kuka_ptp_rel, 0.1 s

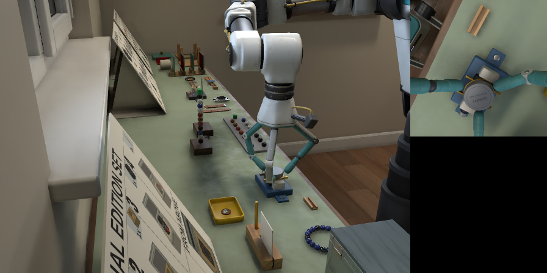R joints 91 5 -96 89 -96 83 -103, 440 152 763, 0 0 -100, 99 14 0, 46, tips 0 -30 168, 26 14 167, -25 15 167. Torso joints 255. Camera 637 915 1213, -5 -92 -40, -100 7 -2

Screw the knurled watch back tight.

PTP_REL {A1 -0.05, A2 0.01, A3 0.07, A4 -0.09, A5 -0.01, A6 0.03, A7 1.35}
GRIP(37.6)
SET_thumb({thumb_x 0.0, thumb_y 2.6, thumb_z 0.0})
SET_index({index_x -2.0, index_y -1.0, index_z 0.0})
SET_middle({middle_x 2.1, middle_y -1.5, middle_z -0.1})
